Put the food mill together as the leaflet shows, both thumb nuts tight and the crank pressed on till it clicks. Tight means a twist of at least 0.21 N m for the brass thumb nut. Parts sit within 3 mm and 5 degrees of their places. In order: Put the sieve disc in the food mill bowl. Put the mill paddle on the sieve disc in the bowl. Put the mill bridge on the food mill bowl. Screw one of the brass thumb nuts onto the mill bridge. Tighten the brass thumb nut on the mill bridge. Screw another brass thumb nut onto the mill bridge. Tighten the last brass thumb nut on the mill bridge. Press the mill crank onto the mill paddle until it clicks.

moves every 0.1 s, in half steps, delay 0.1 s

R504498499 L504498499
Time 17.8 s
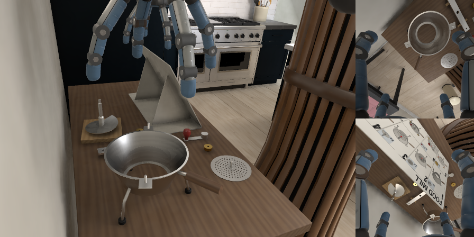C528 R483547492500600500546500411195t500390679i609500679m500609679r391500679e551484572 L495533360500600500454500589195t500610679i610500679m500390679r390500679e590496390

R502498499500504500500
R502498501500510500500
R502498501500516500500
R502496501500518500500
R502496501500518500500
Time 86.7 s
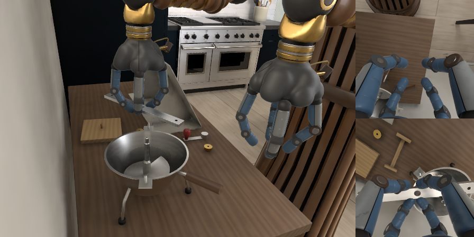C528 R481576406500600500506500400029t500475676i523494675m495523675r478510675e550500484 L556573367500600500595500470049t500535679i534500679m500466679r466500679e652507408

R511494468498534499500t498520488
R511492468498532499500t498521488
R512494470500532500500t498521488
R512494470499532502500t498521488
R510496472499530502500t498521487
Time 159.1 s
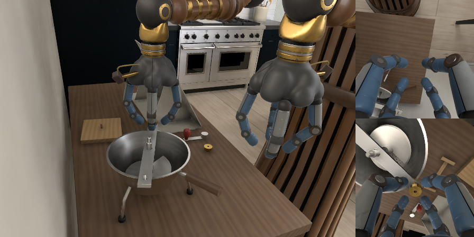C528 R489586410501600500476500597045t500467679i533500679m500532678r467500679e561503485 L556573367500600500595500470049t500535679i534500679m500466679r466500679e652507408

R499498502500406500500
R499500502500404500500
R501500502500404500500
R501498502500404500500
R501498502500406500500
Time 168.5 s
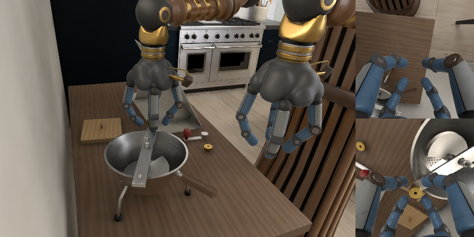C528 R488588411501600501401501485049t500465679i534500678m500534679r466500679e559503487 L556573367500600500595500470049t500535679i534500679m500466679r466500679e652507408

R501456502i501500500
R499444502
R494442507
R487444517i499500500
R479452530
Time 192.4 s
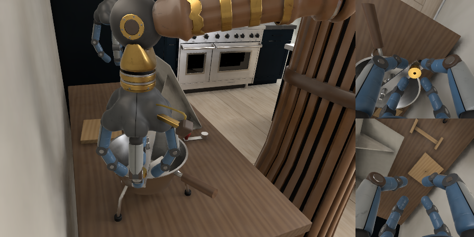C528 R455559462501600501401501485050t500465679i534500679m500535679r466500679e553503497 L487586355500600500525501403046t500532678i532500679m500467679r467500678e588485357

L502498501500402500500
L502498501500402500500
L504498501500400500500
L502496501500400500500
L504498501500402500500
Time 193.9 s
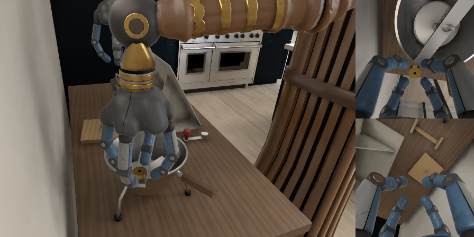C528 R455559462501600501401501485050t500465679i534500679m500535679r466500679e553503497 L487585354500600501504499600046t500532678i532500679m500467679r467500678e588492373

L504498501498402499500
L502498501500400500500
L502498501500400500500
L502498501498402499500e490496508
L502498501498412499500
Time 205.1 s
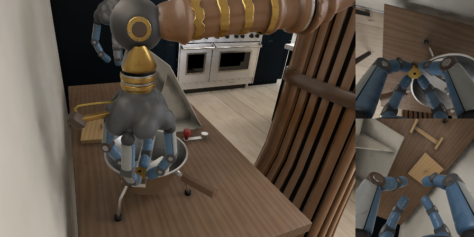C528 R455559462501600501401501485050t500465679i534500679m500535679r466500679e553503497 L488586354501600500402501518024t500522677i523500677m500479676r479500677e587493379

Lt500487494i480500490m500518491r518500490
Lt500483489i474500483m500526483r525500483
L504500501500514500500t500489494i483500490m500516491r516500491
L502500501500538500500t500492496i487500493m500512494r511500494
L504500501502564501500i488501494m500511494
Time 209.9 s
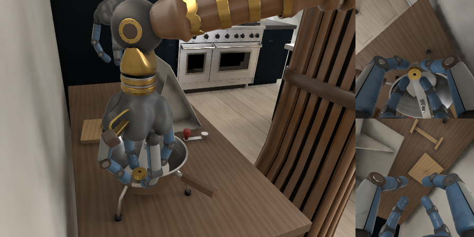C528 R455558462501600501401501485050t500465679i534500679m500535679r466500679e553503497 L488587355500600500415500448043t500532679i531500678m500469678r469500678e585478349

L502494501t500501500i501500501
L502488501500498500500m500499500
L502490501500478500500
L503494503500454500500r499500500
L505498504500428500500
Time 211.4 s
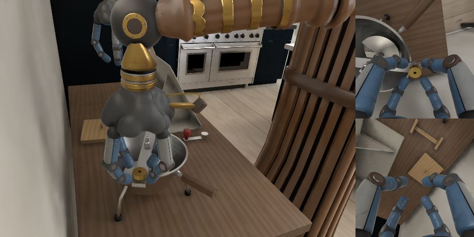C528 R455558462501600501401501485050t500465679i534500679m500535679r466500679e553503497 L487586355499600500588501452045t500533679i532500679m500468678r467500679e589488362

L502498501500398500500
L502498501500400500500
L504498501500400500500
L502496501500402500500
L504498501500402500500e491500512
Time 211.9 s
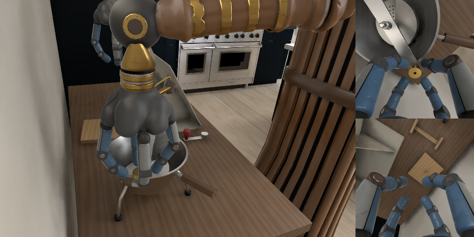C528 R455559462501600501401501485050t500465679i534500679m500535679r466500679e553503497 L487585354500600501589500545045t500533679i532500679m500468678r467500679e589490368

L504500501498402499500
L504500499498402499500
L502498501500402500500
L502496501500404500500
L504498501500404500500
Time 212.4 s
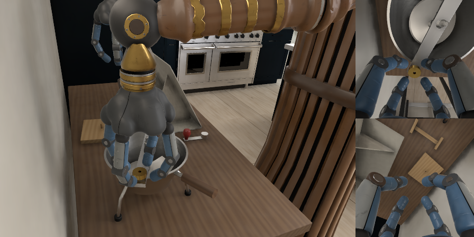C528 R455559462501600501401501485050t500465679i534500679m500535679r466500679e553503497 L487585354500600501517499599045t500533679i532500679m500468678r467500679e588491372

L503498503498402499500
L501498502498402499500e490498508
L500498500499402502500
L502498499499402502500
L504498501500402500500
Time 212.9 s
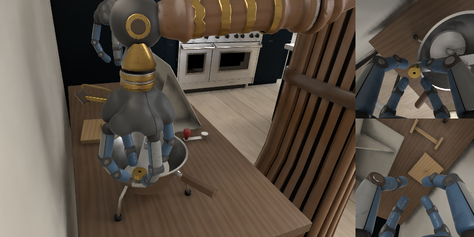C528 R455559462501600501401501485050t500465679i534500679m500535679r466500679e553503497 L488585354500600501431500572045t500533679i532500679m500468678r467500679e588493376

L504498501500408500500
L502498501500424500500
L501500502500444500500
L502504501498472499500
L502508501
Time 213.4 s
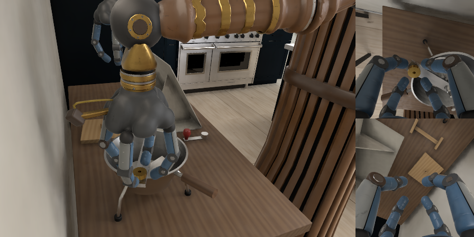C528 R455559462501600501401501485050t500465679i534500679m500535679r466500679e553503497 L488586354500600501402500518045t500533679i532500679m500468678r467500679e587493380

L502504499500500500500
hold
hold
Lt500499500i498500500
Lt500493500i493500500m500506500r506500500
Lt500489500i489500500m500511500r511500500
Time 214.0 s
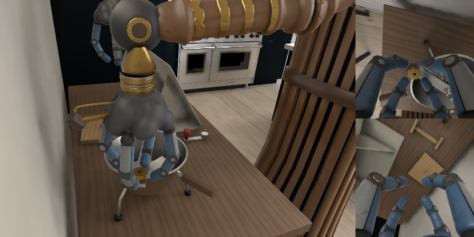C528 R455559462501600501401501485050t500465679i534500679m500535679r466500679e553503497 L488587354500600501402500518044t500532679i531500679m500468678r467500679e587493379

Lt500496498i493500497m500506498r506500498
Lt500499500i498500499m500501500r501500500
Lt500498500i498500500m500503500r503500500
Lt500495498i492500497m500508497r508500497
Lt500487493i480500489m500520489r520500489
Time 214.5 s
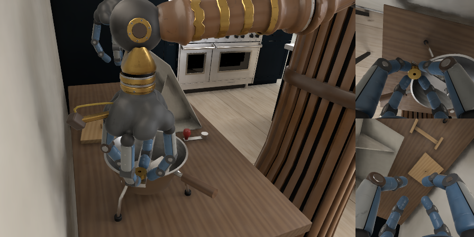C528 R455559462501600501401501485050t500465679i534500679m500535679r466500679e553503497 L488587354500600501402500518026t500522678i523500678m500477678r477500678e587493379

Lt500482490i472500483m500526484r526500484
Lt500489495i482500490m500516491r515500492
L501496502t500492496i485500492m500513493r512500494
L501496502500518500500i485500493m500513494
L504498501500542500500i485500492m500514493
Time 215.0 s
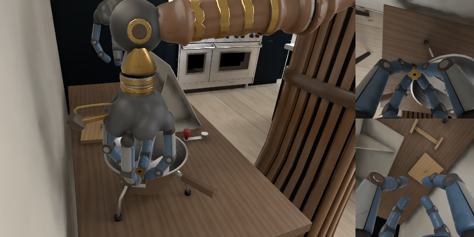C528 R455559462501600501401501485050t500465679i534500679m500535679r466500679e553503497 L488587354500600501402500520022t500520677i521500677m500479677r479500676e587493379

L504498501500566500500t500490495i483501491m501516492r515500493
L503498503500586500500t500489494i481501489m502517490r516499491e495490480
L503498503500596500500m502518490r517499491
L504498501500598500500m502517490r516499491
L504498501502598501500t500490495i482502490m502517491r515499492
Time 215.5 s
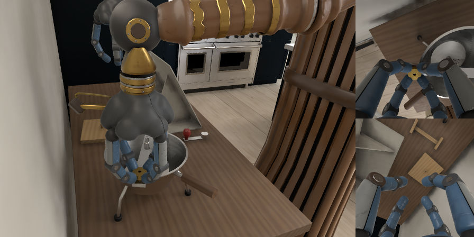C528 R455559462501600501401501485050t500465679i534500679m500535679r466500679e553503497 L488587354500600500441500580021t500520677i521499677m500479677r480500677e587492376

L504498501502598501500m502516491
L504498501500598500500
L504498501500598500500t500491495i483501491e494490478
L504498501500598500500m502515492r514499493
L504498501502598501500
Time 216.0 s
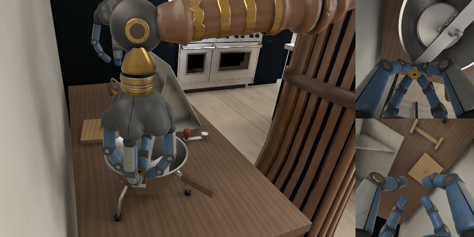C528 R455559462501600501401501485050t500465679i534500679m500535679r466500679e553503497 L487587354500600500530500596022t500520677i521500677m500479677r480500677e588491371

L502498501502598501500
L502498501500598500500
L501498502500598500500e490484476
L503498503500598500500i484502491r513499493
L504498501500598500500i485502492
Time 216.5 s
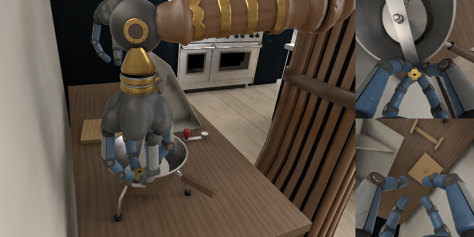C528 R455558462501600501401501485050t500465679i534500679m500535679r466500679e553503497 L487587354500600500595500533022t500520677i520499677m499479677r479500677e588489366

L504498501502600501500t500492496
L503500503502602501500m503514493r513498493
L503500503500604500500e488482476
L503500503500604500500
L503500503500604500500
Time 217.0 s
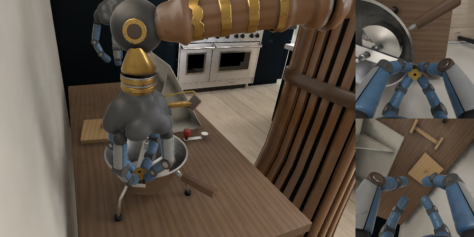C528 R455558462501600501401501485050t500465679i534500679m500535679r466500679e553503497 L487587355500600500580500440022t500521677i520500677m500479677r479500677e588487360

L503498503500602500500
L501498502502602501500
L501498502502604501500e484476475
L503498503500604500500i486501492m503512493
L503498503500602500500
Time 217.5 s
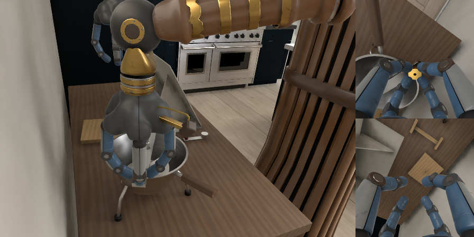C528 R455558462501600501401501485050t500465679i534500679m500535679r466500679e553503497 L488587355500600500495500400022t500521677i520500678m500480677r479500677e587483354

L502498501500602500500
L504498501500600500500
L504498501502584501500
L502498501502562501500
L504498501500534500500t500491495i484501492r512498494
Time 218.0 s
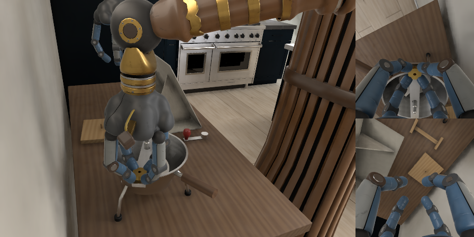C528 R455559462501600501401501485050t500465679i534500679m500535679r466500679e553503497 L488587355500600500420500440022t500521677i521500678m501480677r480500677e585479350

hold
Lt500493496i487501493m502510495r509498495
Lt500491495i485501492m502512494r511499494
Lt500495497i490501495m502507496r507499497
Lt500498499i497500499m501503499r502500499
Lt500501500i501500500m500499500r499500500
Lt500501500i501500500m500499500r499500500
Lt500501500i502500500m500498500r498500500
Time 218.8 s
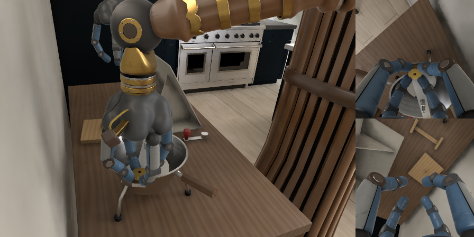C528 R455559462501600501401501485050t500465679i534500679m500535679r466500679e553503497 L488587355500600500415500448026t500523678i523501678m501478677r477500677e585479349

Lt500502500i502500500m500498500r498500500
L502498501t500506500i507500500m500494500r494500500
Lt500509500i508500500m500492501r492500501
Lt500507500m500492501
Lt500504501i504499501r495500501
Lt500501501
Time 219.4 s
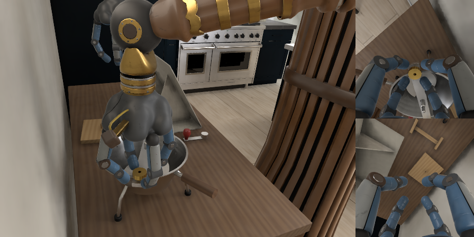C528 R455559462501600501401501485050t500465679i534500679m500535679r466500679e553503497 L488587355500600500415500448044t500532678i531500678m501469678r469500678e585479350

L502492501
L504486501500496500500i501500500e494492492
L504488501500476500500
L502496499500452500500
L501500502500426500500
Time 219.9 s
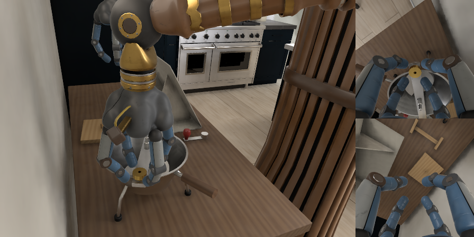C528 R455559462501600501401501485050t500465679i534500679m500535679r466500679e553503497 L488586354500600500426500433045t500533679i532500679m501468678r468500678e586479349

L503498503500406500500
L503498503500398500500
L502498501500398500500
L504500501500398500500
L502500501498398499500e494506521
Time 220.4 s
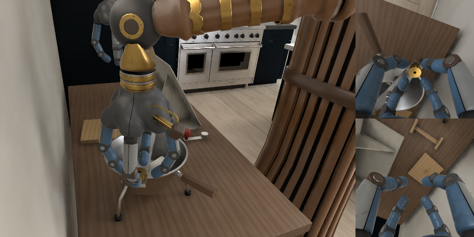C528 R455559462501600501401501485050t500465679i534500679m500535679r466500679e553503497 L488586355500600501511501401045t500533679i533500679m501468678r468500678e588484356

L502500501498398499500
L502498501500396500500
L503500503500396500500
L501498502500398500500
L503498503500398500500
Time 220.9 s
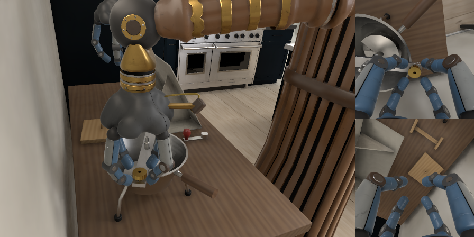C528 R455559462501600501401501485050t500465679i534500679m500535679r466500679e553503497 L487586355500600501589501454045t500533679i533500679m501468678r468500678e588488362

L504500501498398499500e491502516
L504500501498400499500
L502498501500402500500
L502496501500402500500
L502496501500402500500
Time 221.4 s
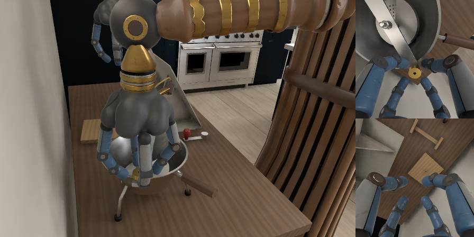C528 R455559462501600501401501485050t500465679i534500679m500535679r466500679e553503497 L487586354500600500589500546045t500533679i533500679m501468678r468500678e588490368

L503498503500402500500
L503498503500402500500e491498512
L502498501498402499500
L504498499498402499500
L506498502500402500500
